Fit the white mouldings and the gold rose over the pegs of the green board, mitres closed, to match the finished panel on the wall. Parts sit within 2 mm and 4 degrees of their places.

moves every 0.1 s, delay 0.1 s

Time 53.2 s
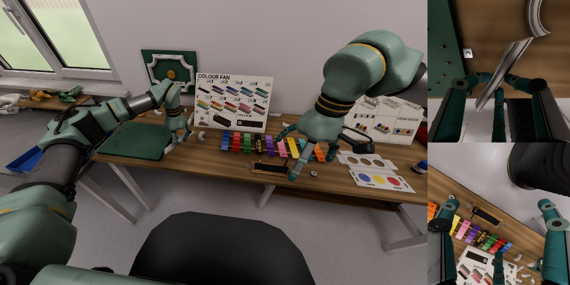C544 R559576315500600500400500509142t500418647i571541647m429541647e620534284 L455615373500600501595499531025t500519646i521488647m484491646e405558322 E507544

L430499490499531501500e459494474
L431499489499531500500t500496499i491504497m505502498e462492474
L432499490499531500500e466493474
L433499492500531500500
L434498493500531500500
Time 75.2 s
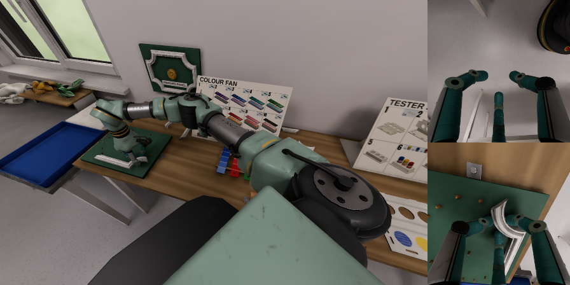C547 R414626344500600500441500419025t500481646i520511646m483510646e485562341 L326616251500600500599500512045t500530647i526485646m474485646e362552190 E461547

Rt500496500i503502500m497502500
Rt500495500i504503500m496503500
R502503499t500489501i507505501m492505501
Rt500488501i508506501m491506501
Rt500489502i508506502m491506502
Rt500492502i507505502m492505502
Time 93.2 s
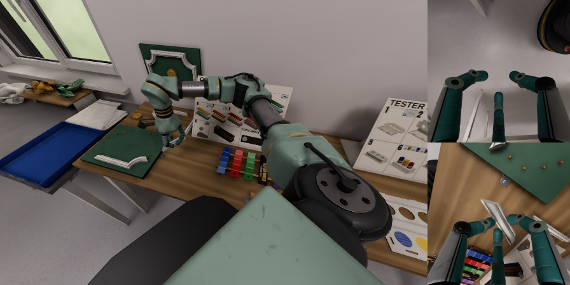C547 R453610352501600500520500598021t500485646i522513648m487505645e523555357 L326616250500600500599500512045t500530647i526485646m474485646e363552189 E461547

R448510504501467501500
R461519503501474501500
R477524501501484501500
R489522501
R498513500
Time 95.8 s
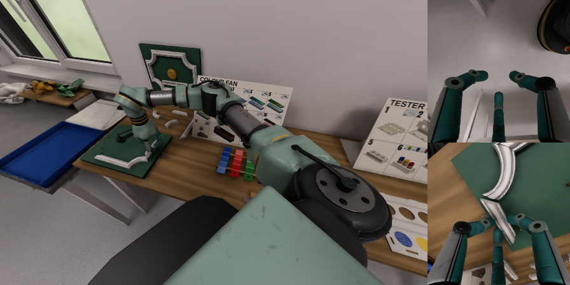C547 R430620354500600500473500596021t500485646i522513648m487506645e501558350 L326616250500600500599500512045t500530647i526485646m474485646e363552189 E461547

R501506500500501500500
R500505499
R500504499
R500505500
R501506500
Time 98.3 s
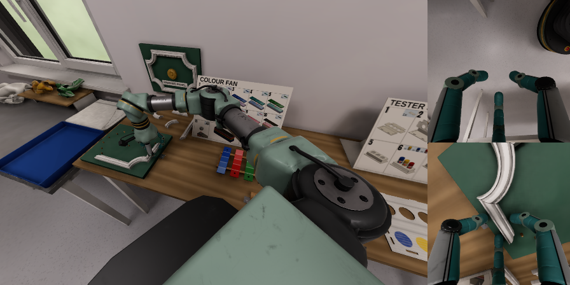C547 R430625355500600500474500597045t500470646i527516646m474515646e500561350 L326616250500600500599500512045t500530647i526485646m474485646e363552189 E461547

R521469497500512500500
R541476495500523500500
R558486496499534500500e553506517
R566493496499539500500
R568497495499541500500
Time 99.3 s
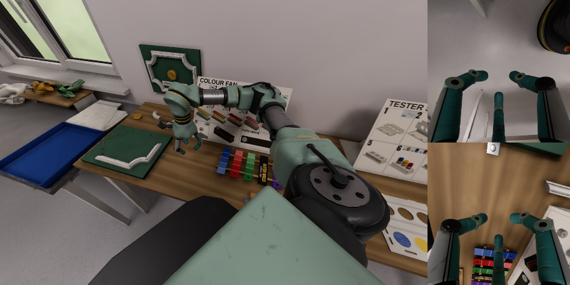C547 R470616352499600501557500582046t500469646i527515646m473515646e541562357 L326617250500600500599500512045t500530647i526485646m474485646e363552189 E461547

R568499492499542499500
R568499493499542499500e563506483
R567498495499541499500
R567498495500541500500t500499500i501501500
R565498495500542500500
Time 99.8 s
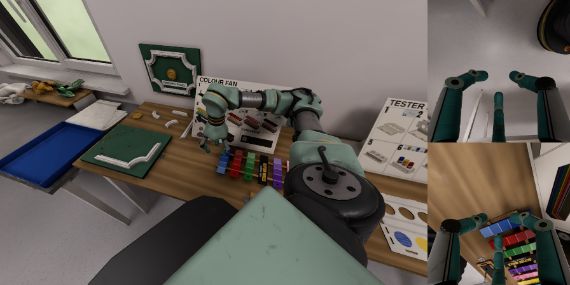C547 R500615349499600500595501532047t500469646i527515646m473516646e570564351 L326616250500600500599500512045t500530647i526485646m474485646e362552190 E461547

R564501495500542500500
R565501494499542499500
R567501494499541499500m499500500
R568500493500542500500
R569500492500542500500
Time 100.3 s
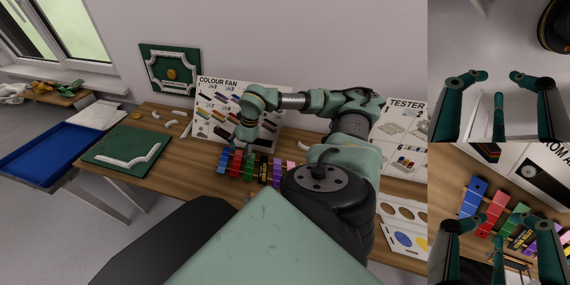C547 R532615346500600500593500464049t500468646i528516646m472516646e598556335 L326616250500600500599500512045t500530647i526485646m474485646e362552190 E461547

R570498492500542500500e542453442
R572497493500542500500t500499500i501500500m499501500e535460440
R572498496500542500500
R571500499500542500500
R569500505500542500500
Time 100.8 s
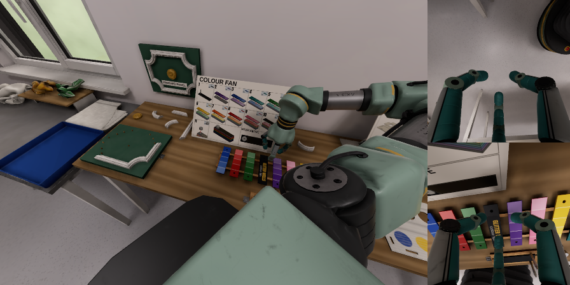C547 R559615344500600500558501418050t500467646i529516646m471517647e617536309 L325616251500600500599500512045t500530647i526485646m474485646e362552190 E461547

R567500513500543500500t500499500i501501500
R566499522500543500500e507498479
R564500530500542500500e504505491
R562501533500541500500e501508502
R559503533500540499500m499500500e499509508
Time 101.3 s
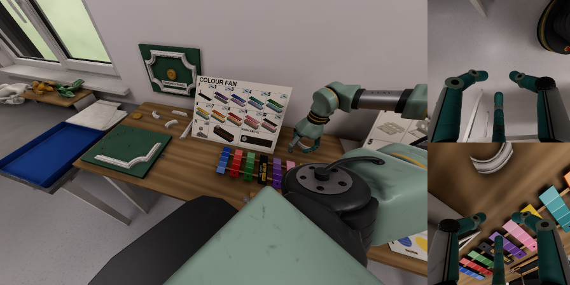C547 R589615351499600500496500400052t500466646i530517646m471517647e622531294 L325616251500600500599500512045t500530647i526485646m474485646e362552191 E461547

R551505529500536499500e498510512
R540508523500529499500
R526511515500519500500
R515514507500510499500
R507510502501504499500
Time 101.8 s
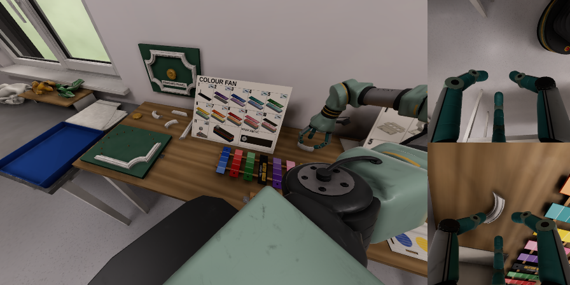C547 R610619363499600500447499415053t500466646i530517646m470517647e622535298 L325615251500600500599500512045t500530647i526485646m474485646e362552190 E461547

hold
R501500499
hold
R500499499
hold
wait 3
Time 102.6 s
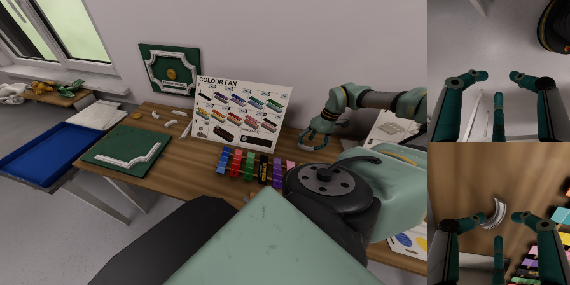C547 R611622364500600500445500416053t500466646i530517646m470517647e622537299 L325616251500600500599500512045t500530647i526485646m474485646e362552190 E461547

R498499499
hold
hold
hold
R499505499500501500500
R498512499
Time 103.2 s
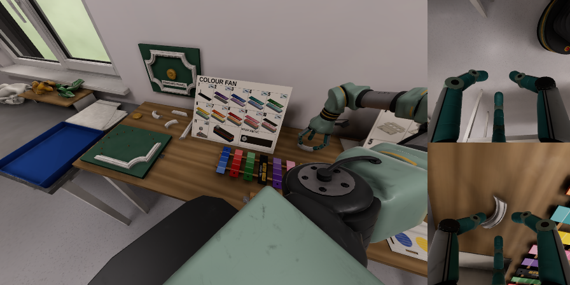C547 R611622364500600500445500416053t500466646i530517646m470517647e621537299 L325616251500600500599500512045t500530647i526485646m474485646e362552190 E461547

R498517499
R499516499500501500500t500503500i498499500m503499500
R500513499i496498499m505498499
R500509499t500502500i498499500m502499500
R500505499t500502499i496498499m503498499
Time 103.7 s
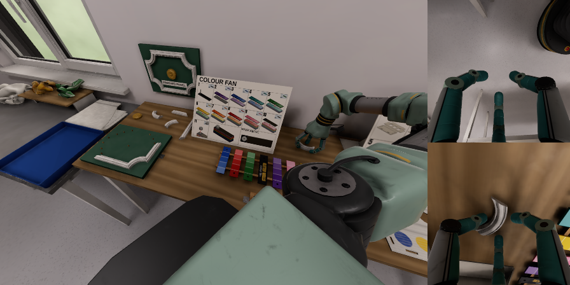C547 R610629364500600500444500417047t500469646i527516646m473516646e621539301 L325616251500600500599500512045t500530647i526485646m474485646e362552190 E461547

Rt500500501i500500501m499500500
R500499499t500499501
Rt500503501i498499501m502499501
Rt500512500i490494500m509495501
Rt500513500i489494500m510495501
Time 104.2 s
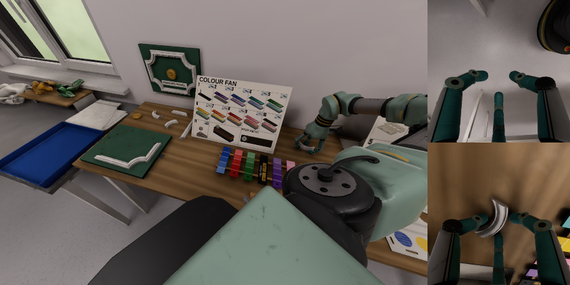C547 R610630364500600500444500417043t500471647i526515647m474515647e621539302 L325616251500600500599500512045t500530647i526485646m474485646e362552190 E461547

Rt500513500i489493500m511494500
Rt500501499i499499499m503498499
Rt500504497i496497497m505496497
Rt500506496i495495496m505495496
hold
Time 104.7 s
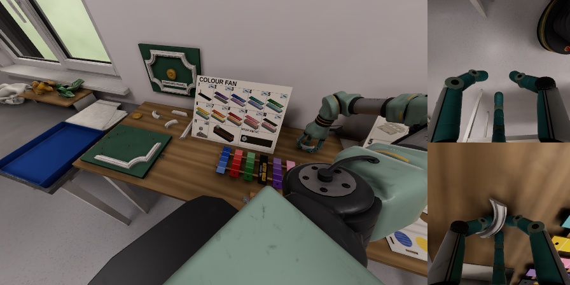C547 R610630364500600500444500417026t500479647i517511646m482511647e621539302 L325616251500600500599500512045t500530647i526485646m474485646e362552190 E461547

Rt500506498i497497499
Rm503495498
hold
hold
R500498499
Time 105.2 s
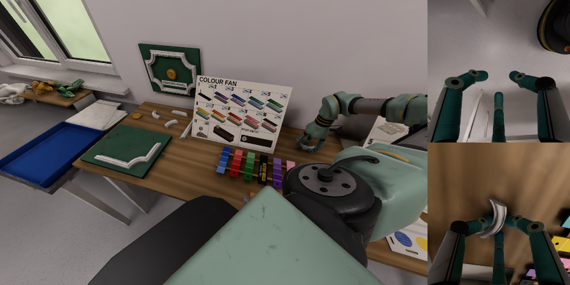C547 R610630364500600500444500417025t500479647i516510646m482511646e621539302 L325616251500600500599500512045t500530647i526485646m474485646e362552190 E461547

R499495500i498496498
R499486500
R498475499
R498463496e503490488
R497458491
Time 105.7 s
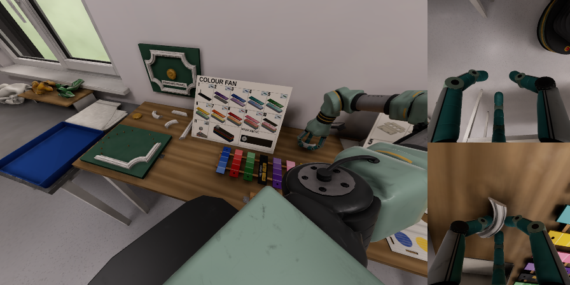C547 R609624364500600500444500417025t500479647i517510646m482511646e621538301 L325615251500600500599500512045t500530647i526485646m474485646e362552190 E461547

R496468486
R496483483i499496499m502495498
R497495487
R499498493
R499499497500500501500
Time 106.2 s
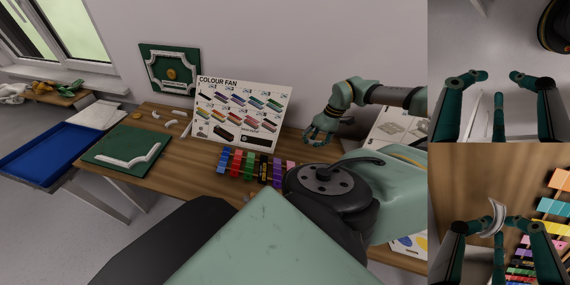C547 R608615359500600500444500417025t500479647i517510646m482511646e623533294 L325615251500600500599500512045t500530647i526485646m474485646e362552190 E461547

R500499499
hold
R499498499
R492493495
R483489491
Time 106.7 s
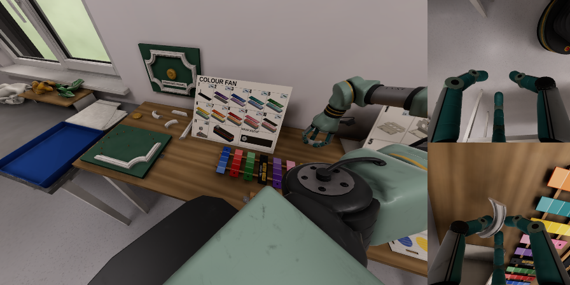C547 R608615359500600500444500417025t500479647i517510646m482511646e623533294 L325615251500600500599500512045t500530647i526485646m474485646e362552190 E461547

R467489483
R453494476e501499496
R443497473e501502500
R441498474e499505507
R440498480e496507518
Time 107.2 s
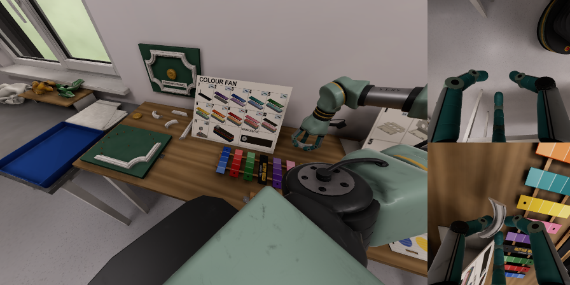C547 R590612351500600500444500417025t500479647i517510646m482511646e623532292 L325616251500600500599500512045t500530647i526485646m474485646e362552190 E461547

R441499486e493511527
R444500497
R450500505
R462500510
R475500508
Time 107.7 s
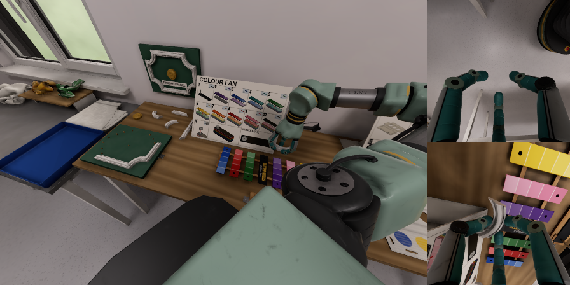C547 R566612348500600500444500417025t500479647i517510646m482511646e620536303 L325616251500600500599500512045t500530647i526485646m474485646e362552190 E461547

R488499505
hold
hold
R500499499
hold
hold
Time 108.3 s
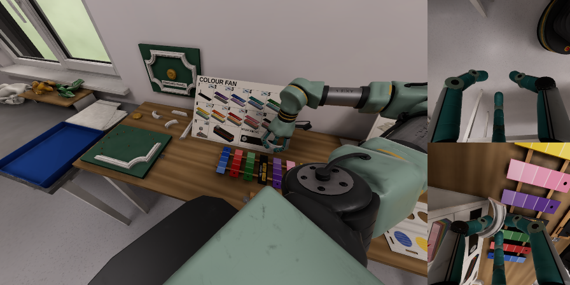C547 R561612350500600500444500417025t500479647i517510646m482511646e617539310 L325616251500600500599500512045t500530647i526485646m474485646e362552190 E461547

B504503501
B512508501
B521513500
B529519499
B536524499
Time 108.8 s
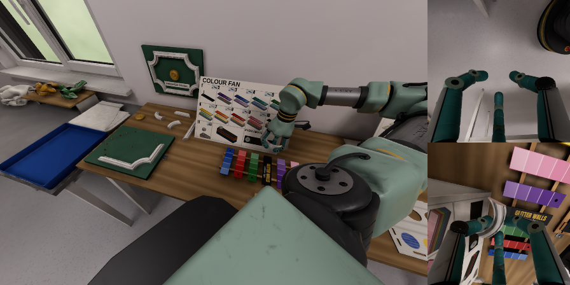C547 R560612350499600500444500417025t500479647i517510646m482511646e617539310 L324615251500600500599500512045t500530647i526485646m474485646e362552191 E461547

B543529500
B548533500
B553536499
B556538499
B558539499
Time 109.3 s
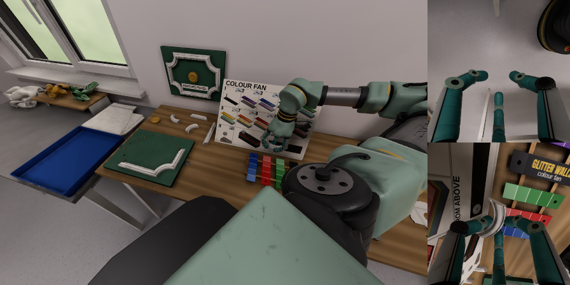C547 R560612350500600500444500417025t500479647i517510646m482511646e620539309 L325616251500600500599500512045t500530647i526485646m474485646e365552190 E461547

B559540499
B559540499
B557538500
B554536500
B549533500
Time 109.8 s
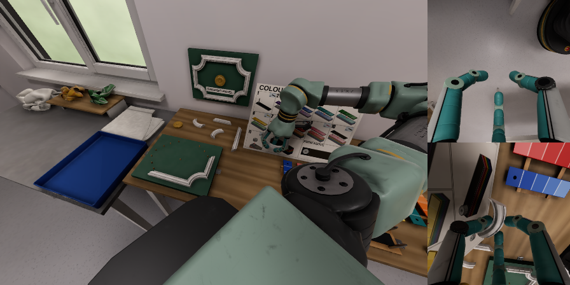C547 R561612350500600500444500417025t500479647i517510646m482511646e618539309 L326616251500600500599500512045t500530647i526485646m474485646e362552190 E461547

B544530499
B537525499
B530520500
B522515500
B514510500
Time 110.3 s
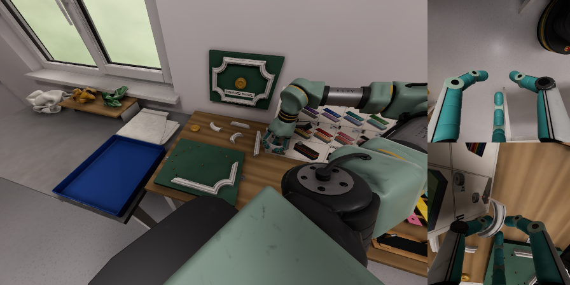C547 R561612349500600500444500417025t500479647i517510646m482511646e620539308 L326616250501600500599499512045t500530647i526485646m474485646e364552189 E461547

hold
hold
hold
hold
hold
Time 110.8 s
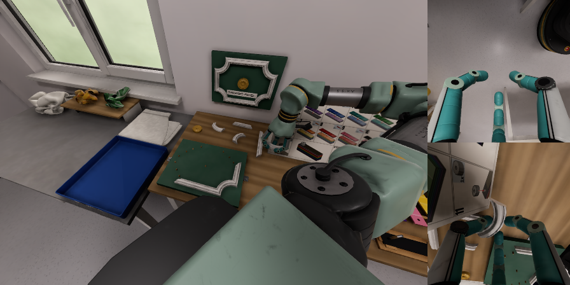C547 R561612350499600500444500417025t500479647i517510646m482511646e617539309 L325615250500600500599500512045t500530647i526485646m474485646e361552190 E461547

hold
hold
hold
hold
hold
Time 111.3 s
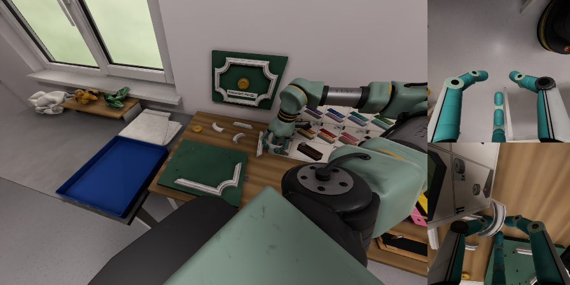C547 R561612350500600500444500417025t500479647i517510646m482511646e617539310 L326616251500600500599500512045t500530647i526485646m474485646e362552190 E461547

hold
R499499499500499500500
R492499498500494500500
R483499496500487500500
R470500492500476500500
R459501489500467500500
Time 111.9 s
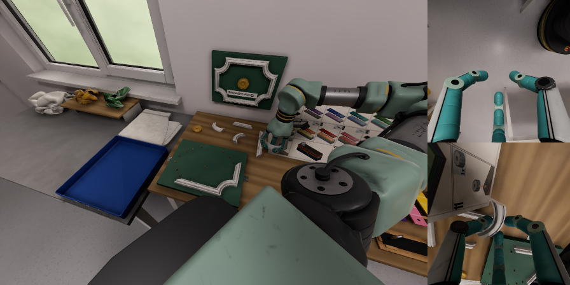C547 R558612350500600500449500414025t500479647i517510646m482511646e616540311 L325616251500600500599500512045t500530647i526485646m474485646e362552190 E461547

R450501488500461500500
R445500487500459500500
R444498487500458501500
R444498487500458501500
R443498488501458501500
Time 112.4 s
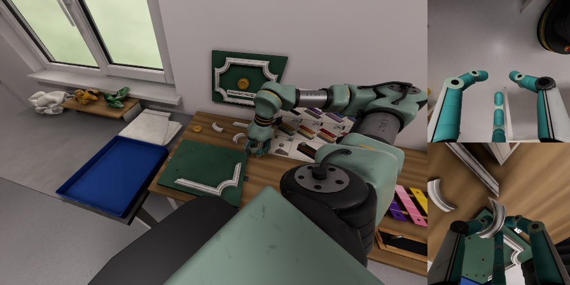C547 R537613345500600500503500400025t500479647i517510646m482511646e606549328 L325616251500600500599500512045t500530647i526485646m474485646e362552190 E461547

R442499489501458500500e442530545
R442500489500458500500
R442501489500458500500
R443501487500458500500
R444501485501458501500
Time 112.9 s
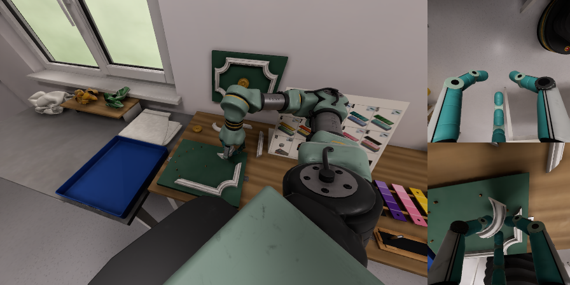C547 R514613340500600500557500418025t500479647i517510646m482511646e582562346 L326616250500600500599500512045t500530647i526485646m474485646e362552190 E461547

R445500485501458501500
R446501485500458501500
R446501486500458500500
R447502486500458500500
R448501486501459501500
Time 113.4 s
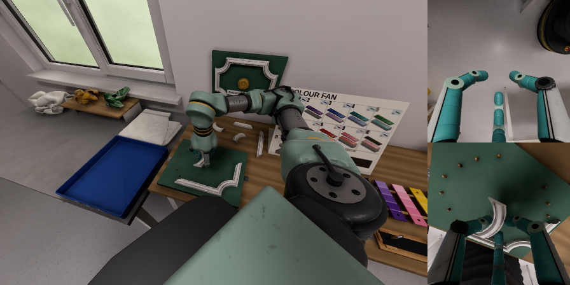C547 R487614334500600500597500476025t500479647i517510646m482511646e554564356 L326616250500600500599500512045t500530647i526485646m474485646e362552190 E461547

R451501487500460501500
R456502488500464501500
R462504490500470500500
R473508493500480501500
R484510496500489501500
